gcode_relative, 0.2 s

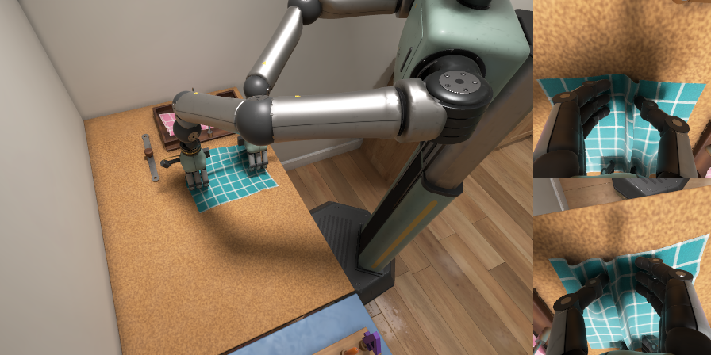R 477 69 20, 0 0 -100, -57 82 0, 37, tips 0 -28 145, 23 27 147, 0 27 147, -23 26 147. L 638 202 19, 0 1 -100, 57 -82 -1, 35, tips 0 27 145, 23 -25 147, 0 -26 147, -23 -25 147. Base. Camera 310 762 903, 10 -58 -81, -96 -26 7

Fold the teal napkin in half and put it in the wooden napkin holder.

T1 G91 G1 X-0.5 Y0.1 Z-4.8 A0.0 B0.0 C0.0 S38.1
T2 G91 G1 X-0.6 Y0.2 Z-4.9 A0.0 B0.0 C0.0 S34.1
